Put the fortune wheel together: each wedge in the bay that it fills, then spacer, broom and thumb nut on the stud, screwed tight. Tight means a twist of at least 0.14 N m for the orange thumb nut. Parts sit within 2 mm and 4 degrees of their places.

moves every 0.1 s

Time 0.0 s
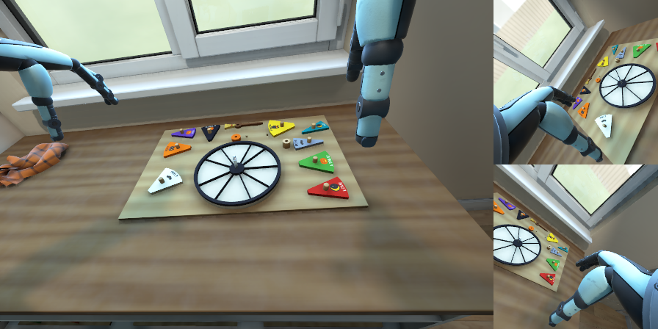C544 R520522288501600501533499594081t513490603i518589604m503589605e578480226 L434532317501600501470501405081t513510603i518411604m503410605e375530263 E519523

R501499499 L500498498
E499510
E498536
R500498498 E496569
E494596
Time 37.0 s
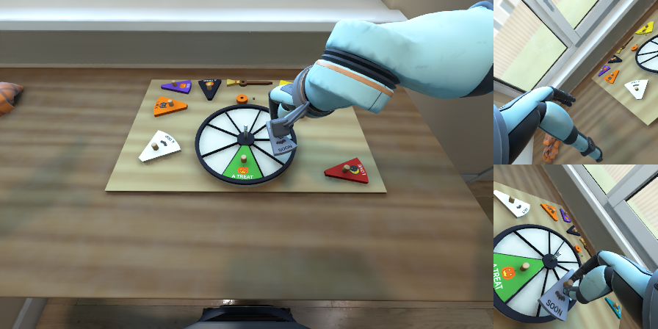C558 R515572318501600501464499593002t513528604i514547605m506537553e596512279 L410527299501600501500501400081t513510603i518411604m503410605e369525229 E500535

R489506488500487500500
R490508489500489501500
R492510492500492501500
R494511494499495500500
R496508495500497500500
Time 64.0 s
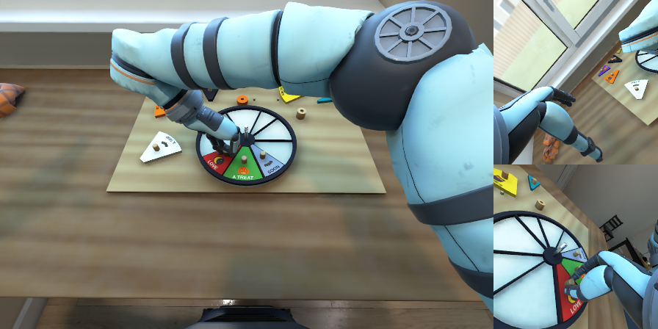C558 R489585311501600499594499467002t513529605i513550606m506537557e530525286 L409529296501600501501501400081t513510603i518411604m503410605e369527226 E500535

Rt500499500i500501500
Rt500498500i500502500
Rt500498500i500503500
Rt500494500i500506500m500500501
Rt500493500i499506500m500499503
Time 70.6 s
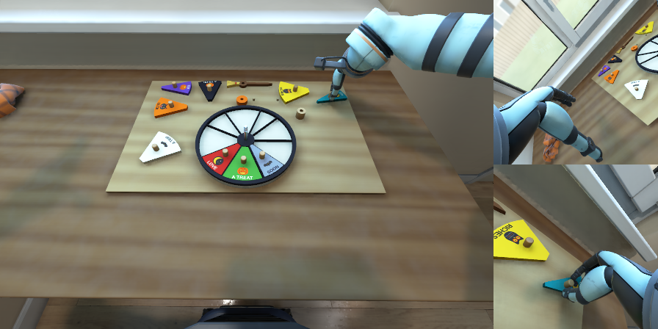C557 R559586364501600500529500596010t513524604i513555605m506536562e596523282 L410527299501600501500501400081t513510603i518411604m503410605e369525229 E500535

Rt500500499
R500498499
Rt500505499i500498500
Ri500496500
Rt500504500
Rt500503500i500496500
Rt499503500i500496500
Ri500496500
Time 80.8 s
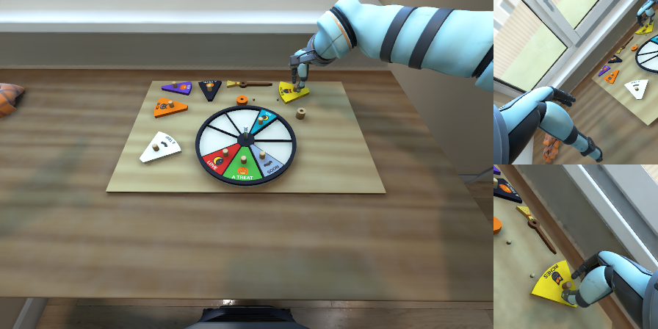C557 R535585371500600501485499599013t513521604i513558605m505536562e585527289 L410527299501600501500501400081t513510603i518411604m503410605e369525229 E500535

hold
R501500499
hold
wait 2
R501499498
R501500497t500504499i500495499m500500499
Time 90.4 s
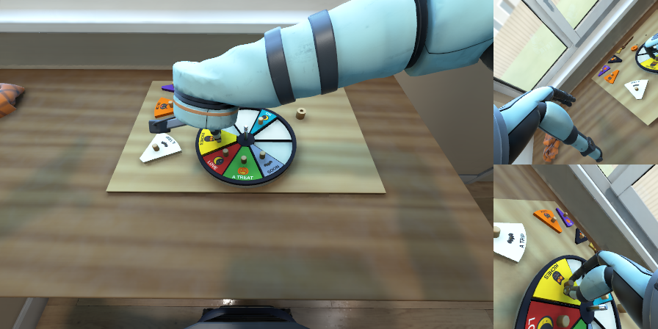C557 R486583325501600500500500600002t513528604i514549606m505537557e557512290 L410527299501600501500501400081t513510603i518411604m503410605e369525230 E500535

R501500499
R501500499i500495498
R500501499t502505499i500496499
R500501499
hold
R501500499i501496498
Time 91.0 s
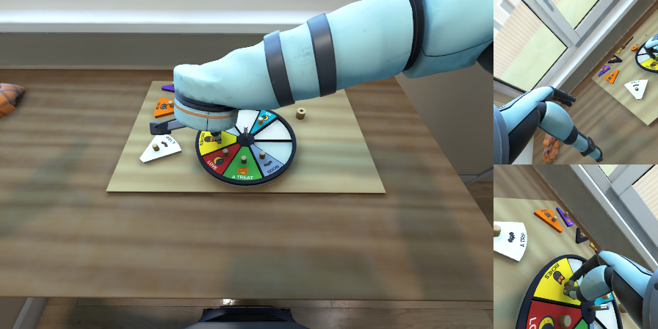C557 R486584325501600500500500600002t513528605i513548605m505537557e556513290 L410527299501600501500501400081t513510603i518411604m503410605e369525230 E500535

Rt502506498i501495498
Rt502507498i501494498m500500499
Rt502508498i501493498
Rt502507498i501494498
Rt501503499i501498499
Rt500499500i500501500m500500501
Rt500499500
Rt500498500i499502500
Rt500497500i499503500
Rt500495500i499506500
Rt500493500i499509500m500500502
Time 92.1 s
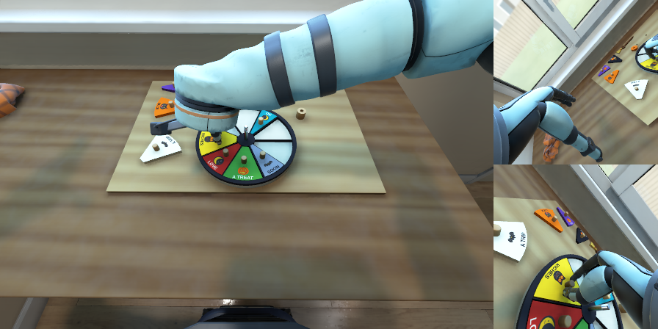C558 R485586323501600500498500600008t513524604i513552605m505537557e556515289 L409529296501600501501501400081t513510603i518411604m503410605e369527226 E500535

Rt500493500i499510500m500499503
Rt500494500i500508500m500499503
Ri500506500m500499503
Rt500499500m500501503
Rt500503500i500500501
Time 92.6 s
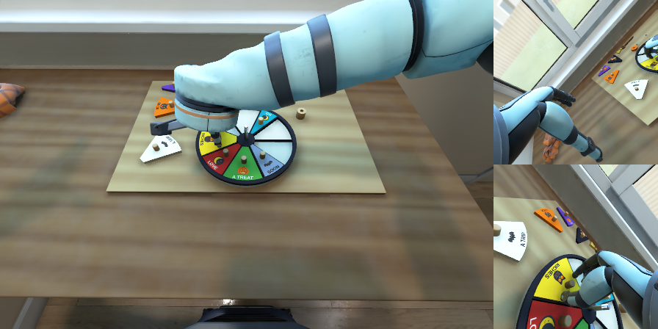C558 R485586323501600500498500600018t513518604i513561605m506536561e556515289 L409529296501600501501501400081t513510603i518411604m503410605e369527226 E500535

Rt501508499i501494500m500501500
Rt501510498i501492499m500500497
hold
Rt500505499i500495499m500500497 Lm500503500
Rt500504500m500500497 Li498500500m500520498
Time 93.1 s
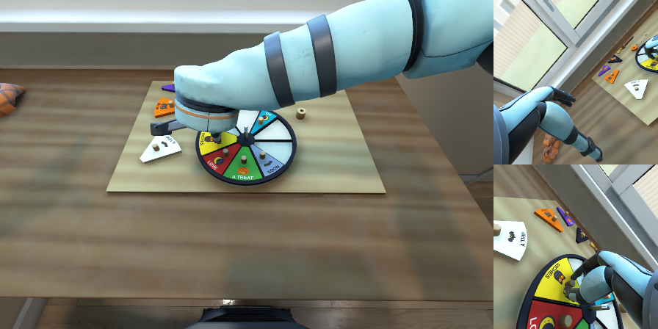C558 R485586323501600500498500600005t513527603i513553604m506537558e556515289 L409529296501600501501501400081t513510603i518411604m503412605e369527226 E500535

Ri500498500 Li496500500m500543484
Rt500504500i500497500m500500497 Li496500500m501548463
Rt500504499 Li497500500m502532462
Rt500505499i500497499m500500498 Lm502513475
Rt500505499i500497499m500500498
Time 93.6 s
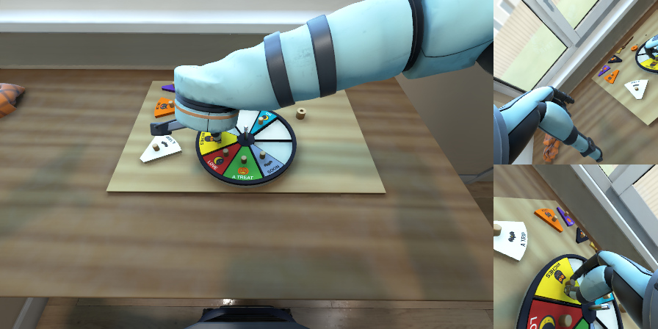C558 R485586323501600500498500600002t513529603i513551604m506537555e556515289 L409529296501600501501501400061t513510603i513411604m505463566e369527226 E500535

Lm500501495
Rt500505499m500501498
R501497499t500502500i500500501m500501499 L502499499t500497501i500503501
R501491500t500501500i500501501m500500501 L506501501500501500500t500495501i500504501
R501483500i500502501m500500503 L511504503500503500500t500496501
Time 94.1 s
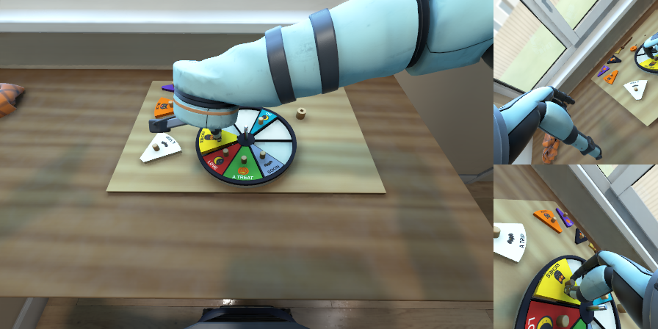C558 R485584323501600500498500600003t513529604i513552605m506537554e556514289 L411530297501600501500501400056t513507604i513414605m505464562e369526226 E500535

R502475499i500499500m500499504 L515507505500504500500t500495501i500506501
R505470498i500499500m500500504 L517510507500505500500t500494500i500506500
R513467498t500494501i500503501m499500506 L521514510501506500500i500506500
R522468498t500491501i500506501 L524518512501507500500t500493500i500505500
R499503499m500500504 L498495497500499500500i500506500
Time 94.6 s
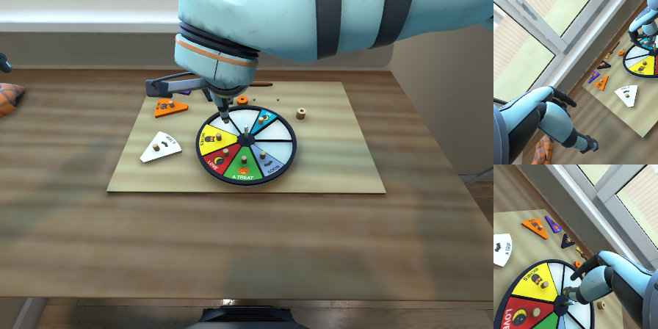C558 R490569323500600501499499600010t513524605i513556606m505537561e563506285 L420537302500600501491501400043t513499605i513423605m505464562e372520227 E500535

Rm500500502 Lt500495500
Lt500498500i500501500
Lt500496500i500504500m500500499
Lt500496500i500504500m500500498
L503498498t500493500i500508500m500500497
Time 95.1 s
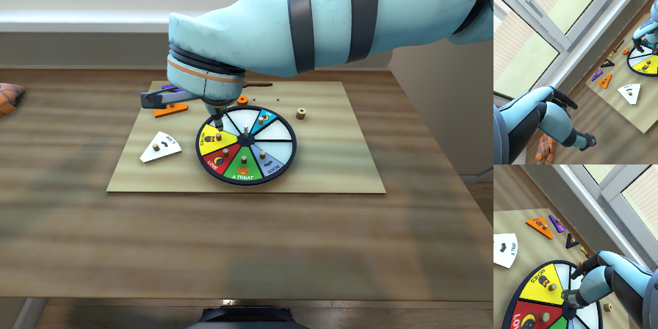C558 R487574323501600500498500600014t513521605i513558606m505537562e559508286 L417534300501600501494501400035t513494605i513429605m505464561e371523226 E500535

R504496499 L504501500500501500500t500501500i499501500m500500501
R508493499 L507504502500502500500t500498500i500504500
R514489499 L512506504500503500500t501488499i501513499m501500500
R519485499 L516508506500504500500t500497500i500503500m500500501
R525481499 L520513508501506500500i499500500
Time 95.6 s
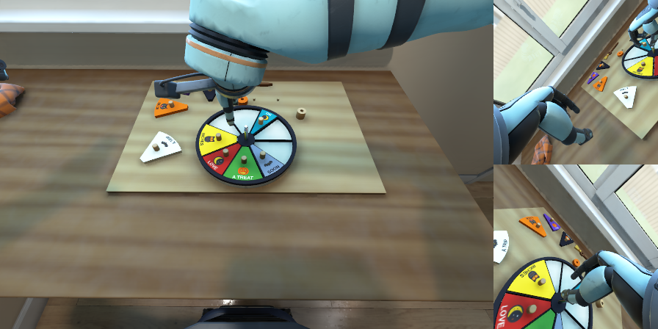C558 R494569323501600500498500600014t513521605i513558606m505537562e565505284 L422539303500600501489501401023t513486604i513438605m505464562e372519227 E500535

R531479498 L523517508501507500500t499500500i499497500
R537482498 L523520508500506500500
R543487499500500500500 L523522509500506499500t500498500i500502500
R546492500 L522523510501506499500t500499500i500501500
R546495500 L521522511501506500500t501492499i501508499m500500499
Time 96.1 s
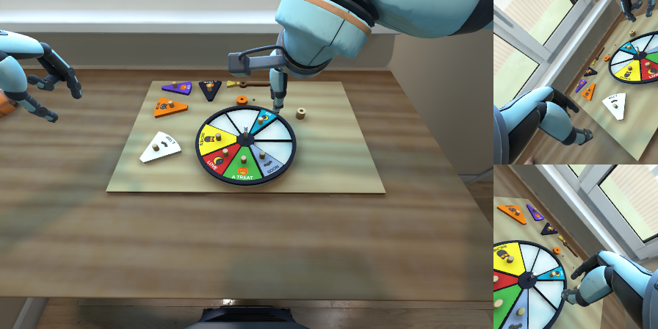C557 R517560325500600501500499600014t513521605i513558606m505537562e586500278 L435549312500600501476501403023t513486605i513437605m505464563e378507234 E500535

R547496500 L520522511501506500500t500498500i500501500m500499500
R548497500 L520522511501506499500t500495500i500504500
R550497501500501500500 L520522510501506499500
R552497503 L520522509501505499500t500489498i501511498m500500499e517492521
R551497503 L519523508501505499500t500499500i500501500m500501500
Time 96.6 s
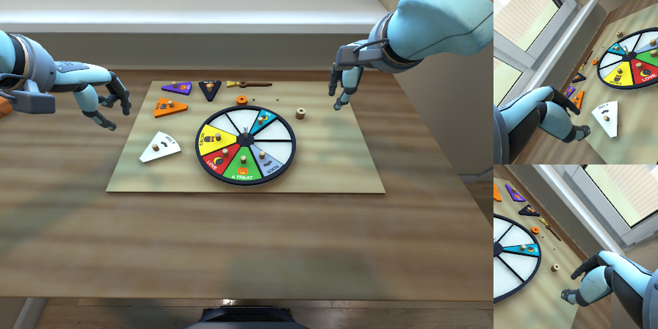C557 R544559326500600501500499600014t513521605i513558606m505537562e607505265 L446563318501600501466501406010t513477604i513445604m505463562e387500243 E500535

R549497503500501499500 L517525507500505500500t500495499i500505499
R543498503 L514524504500504500500t500503501i499496501m500500501
R538499502500501500500 L510522502e509504517
R533498502 L505519501501501499500e502510514
R529496503500501499500 L501516500
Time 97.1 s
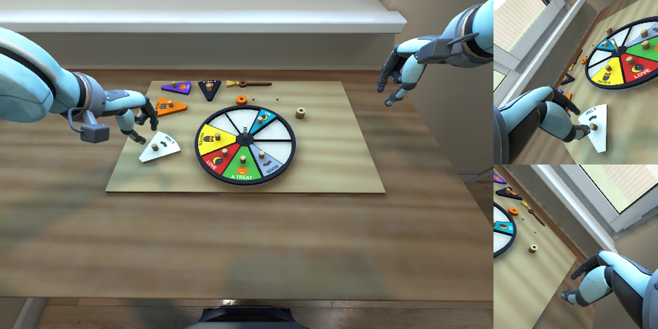C557 R565559327500600501501499600014t513521605i513558606m505537562e619510252 L452575320501600501461501408013t513479604i513442605m505463563e393500252 E500535

R524496502500501499500 L499511499
R520497500 L499508499e499507506
R515498500 L499505499
R510498501 L499503499e498507505
R505498501 L499501499
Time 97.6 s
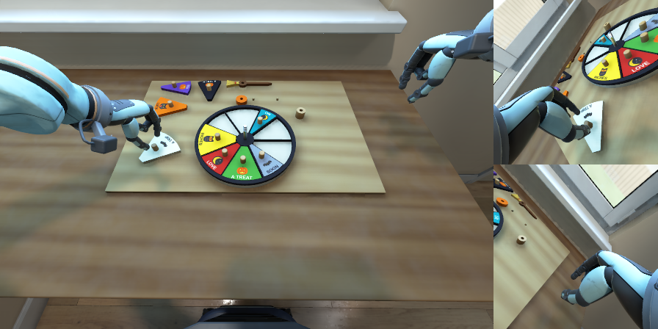C557 R574558328500600501502499600014t513521605i513558606m505537562e623512247 L451579320501600501461502408013t513479605i513442605m505463563e392503254 E500535

L499500499
L499500499
hold
L500499499
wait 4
L500498499
R499498499 L500497498
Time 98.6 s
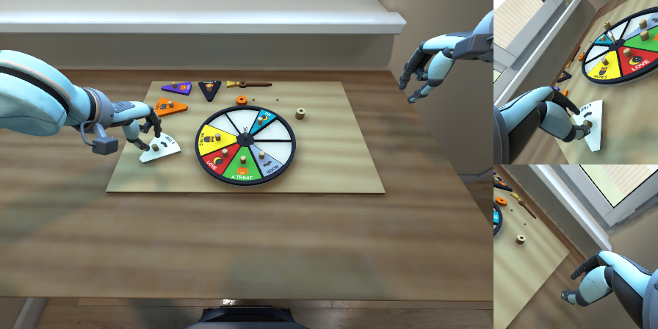C557 R574558329500600501502499600014t513521605i513558606m505537562e623512247 L451580321501600501461502408013t513479605i513442605m505463563e391504254 E500535

hold
hold
hold
L500499499
L499502500
L498504501
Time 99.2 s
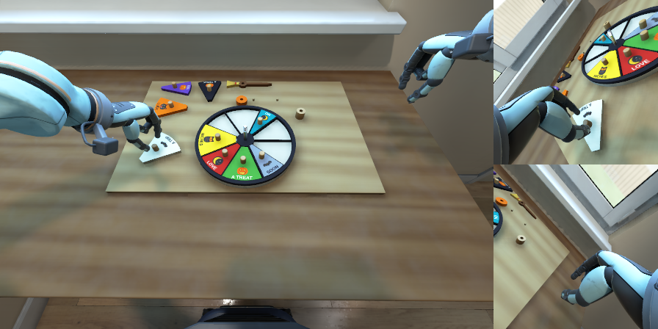C557 R574558329500600501502499600014t513521605i513558606m505537562e623512247 L451581321501600501461502408013t513479605i513442605m505463563e391504254 E500535

L499504501
L499503500
L499503499
L499504499
L500504499
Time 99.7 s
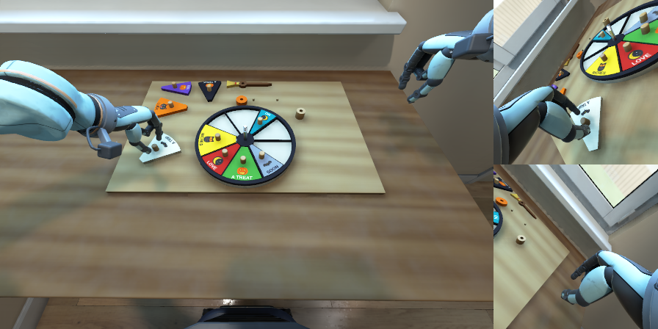C557 R574558329500600501502499600014t513521605i513558606m505537562e623512247 L451583321501600501461502408013t513479605i513442605m505463563e392505255 E500535

L500503499
L499502500
L499501500
L500500499
hold
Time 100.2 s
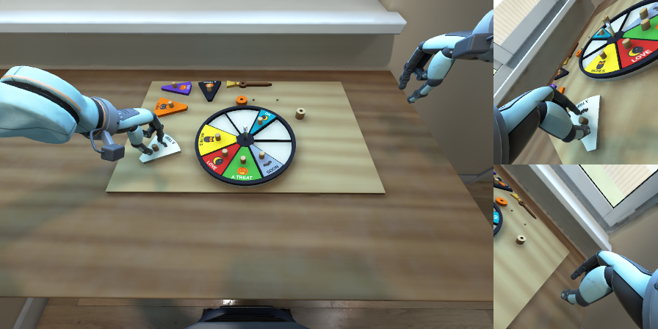C557 R574558329500600501502499600014t513521605i513558606m505537562e623512247 L451585321501600501461502408013t513479605i513442605m505463563e392505256 E500535

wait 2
L500500498
L500501498t500496500i500502500
Lt500494500i500505500
hold
Lt500495500i500505500
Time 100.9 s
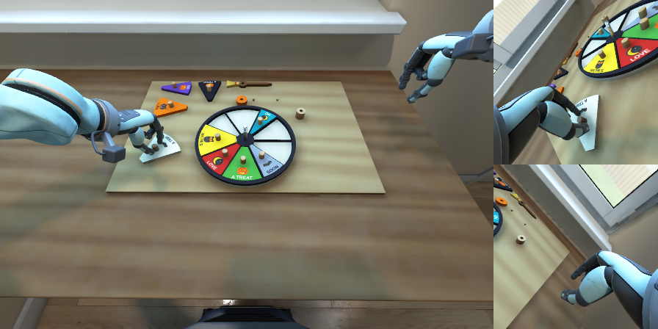C557 R574558329500600501502499600014t513521605i513558606m505537562e623512247 L451586321501600501461502408007t513474605i513446605m505463563e392505256 E500535

Lt499495500i500505500
Lt500496500i501505500
Lt500495500i501505500
Lt500497499i500503499m500500499
Lt501493497i501507497m500500498
Lt501492497i501508497m500500497
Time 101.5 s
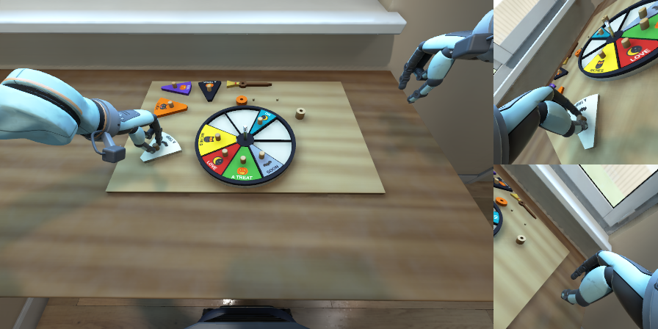C557 R574558329500600501502499600014t513521605i513558606m505537562e623512247 L451586321501600501461502408001t513471604i513450605m505463562e392505256 E500535

Lt501491497i502509497
Li501508498m500500497
hold
Lm500500497
hold
hold
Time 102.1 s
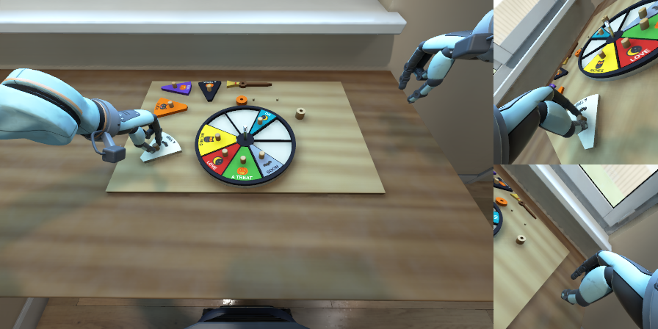C557 R574558329500600501502499600014t513521605i513558606m505537562e623512247 L451586321501600501461502408001t513471604i513451605m505463557e392505256 E500535

L500494499m500500497
L500489499
L500483499
L500479498m500500498
L500475498
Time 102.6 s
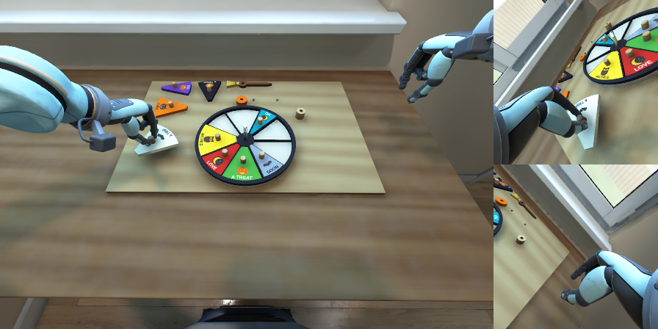C557 R574558329500600501502499600014t513521605i513558606m505537562e623512247 L451578321501600502461502408001t513470604i513451606m505463554e392503254 E500535

L500474498
L500474499
L500475500
L500478500
L500483500
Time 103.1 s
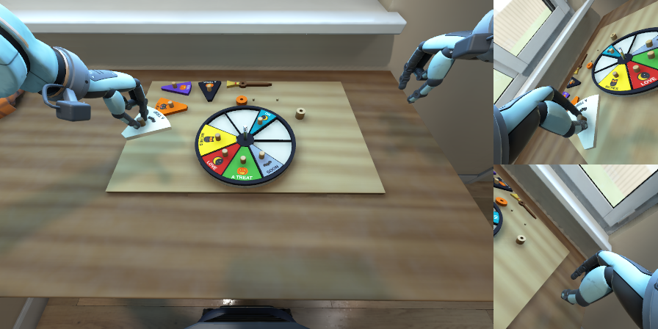C557 R574558329500600501502499600014t513521605i513558606m505537562e623512247 L451566321501600502461502408001t513470604i513451606m505463553e390501249 E500535

L500490500
Le500503503
hold
hold
L497498495
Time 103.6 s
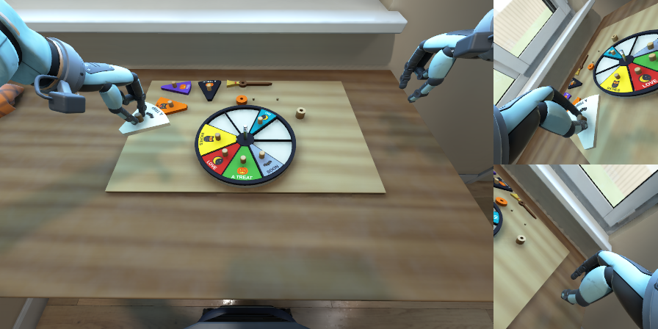C557 R574558329500600501502499600014t513521605i513558606m505537562e623512247 L451564321501600501461502408001t513470604i513451606m505463553e390501249 E500535

L494498491
L491498488
L489498487
L486499483
L484500480
